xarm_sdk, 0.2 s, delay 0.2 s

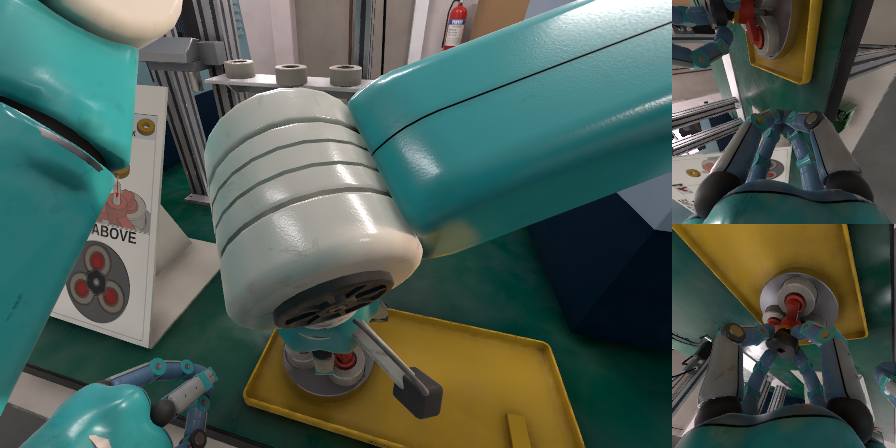R 342 63 75, 43 7 -90, -17 99 0, 31, tips 0 -23 122, 19 0 123, 0 22 122, -23 0 122. L 264 168 53, 79 -4 -61, -47 -69 -56, 0, tips 0 5 122, 5 0 124, 0 -5 124, -4 0 124. Base. Head 12 36. Camera 162 18 331, 79 16 -59, 20 -98 0
right.set_servo_cartesian([342.0, 62.8, 75.0, -179.9, 25.7, -170.1])
right.set_gripper_position(209)
right.move_thumb(0.0, -22.7, 122.2)
right.move_index(19.4, 0.0, 122.7)
right.move_middle(0.0, 21.7, 122.0)
right.move_ring(-22.8, 0.0, 122.2)
left.set_servo_cartesian([263.5, 168.0, 53.2, -137.5, -34.0, -61.3])
left.set_gripper_position(0)
left.move_thumb(0.0, 5.1, 122.4)
left.move_index(4.7, 0.0, 123.5)
left.move_middle(0.0, -5.4, 124.0)
left.move_ring(-4.4, 0.0, 123.5)
base.move(0.0, 0.0, 0.0)
head.move(11.6, 36.1)

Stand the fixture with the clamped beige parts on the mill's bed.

right.set_servo_cartesian([342.4, 61.3, 92.0, -179.9, 25.9, -170.3])
right.set_gripper_position(109)
right.move_thumb(0.0, 6.9, 102.4)
right.move_index(-20.6, 0.0, 88.7)
right.move_middle(0.0, -17.0, 91.2)
right.move_ring(17.6, 0.0, 90.7)
left.move_thumb(0.0, -24.3, 96.4)
left.move_index(-36.0, 0.0, 78.9)
left.move_middle(0.0, 36.4, 78.3)
left.move_ring(36.2, 0.0, 78.2)
